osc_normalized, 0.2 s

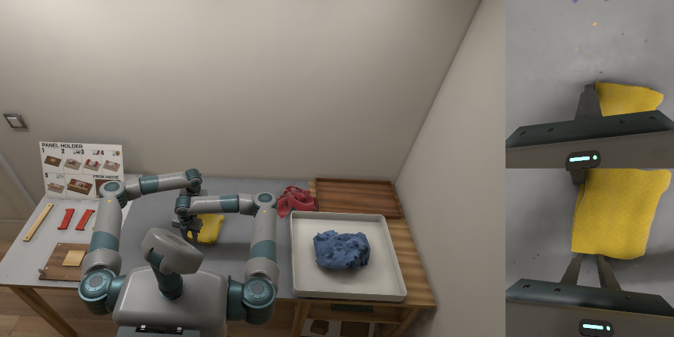R 494 82 14, 0 0 -100, -21 -98 0, 36. L 655 94 14, 0 8 -100, 4 -100 -8, 0. Base. Camera -354 -232 1349, 71 2 -70, 5 -100 2

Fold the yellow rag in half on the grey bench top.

[0.000, 0.000, 0.000, 0.000, 0.000, 0.000, 0.44, -0.004, 0.014, 0.038, -0.041, 0.002, -0.001, 1.00, 0.000, 0.000, 0.000]
